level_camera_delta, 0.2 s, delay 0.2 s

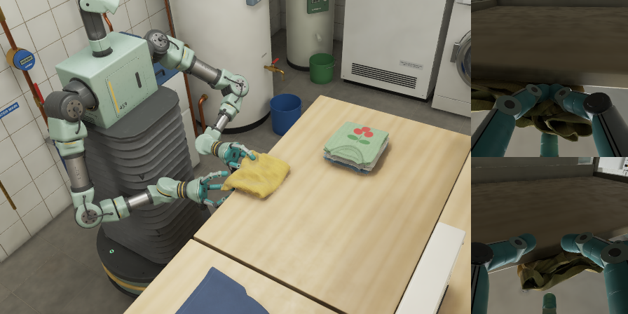R -132 1152 1152, 97 -10 -20, 13 -49 86, 67, tips 0 -25 147, 20 11 147, -67 39 147. L -43 1099 1235, 75 -14 -65, 62 49 61, 2, tips 0 6 147, 4 -3 148, -14 -8 147. Base. Camera 1900, -6 65 75, 100 9 0

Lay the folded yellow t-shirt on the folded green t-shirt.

R526499490500512500499t500500500i500500500m500500500 L500500500500500500504t500485492i480512485m518511489
